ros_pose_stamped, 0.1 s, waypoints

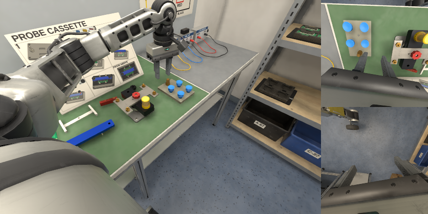R 351 -370 206, 0 0 -100, 97 24 0, 110. L 503 330 114, -1 -1 -100, -93 36 1, 40. Base. Head 36 46. Camera 105 48 424, 56 41 -72, 59 -80 0
right_pose: {position: {x: 0.3505, y: -0.3699, z: 0.2064}, orientation: {x: -0.618, y: -0.786, z: -0.002, w: 0.000}}
right_gripper: {position: 0.1100}
left_pose: {position: {x: 0.5029, y: 0.3303, z: 0.1143}, orientation: {x: 0.566, y: -0.825, z: -0.001, w: 0.006}}
left_gripper: {position: 0.0396}
base: {forward: 0.0000, left: 0.0000, turn_left: 0.000}
head: {pan: 0.635, tilt: 0.801}

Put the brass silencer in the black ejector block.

right_pose: {position: {x: 0.3498, y: -0.3699, z: 0.2065}, orientation: {x: -0.615, y: -0.789, z: -0.002, w: 0.001}}
left_pose: {position: {x: 0.5691, y: 0.3461, z: 0.0736}, orientation: {x: 0.718, y: -0.696, z: -0.001, w: -0.002}}
head: {pan: 0.633, tilt: 0.800}
